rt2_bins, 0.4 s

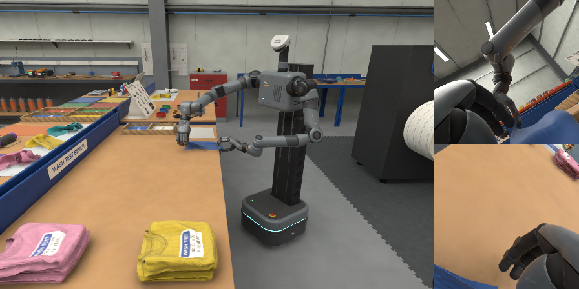R 717 -119 45, -7 -7 -99, 71 69 -10, 38, tips 17 20 124, 26 74 124, 6 74 124, -15 74 121. L 528 -5 14, 57 -65 -50, -39 32 -86, 35, tips 17 -21 123, 26 -72 124, 6 -73 125, -15 -73 121. Base. Camera 1422 1278 606, -52 -78 -35, -83 55 1

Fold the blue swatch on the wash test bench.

0 128 128 128 128 128 128 156 128 128 128 128 128 128 128 128 128 128 128 128 122 133 129 137 138 125 144 128 131 128 128 125 128 128 126 128 128 126 128 128 128 128
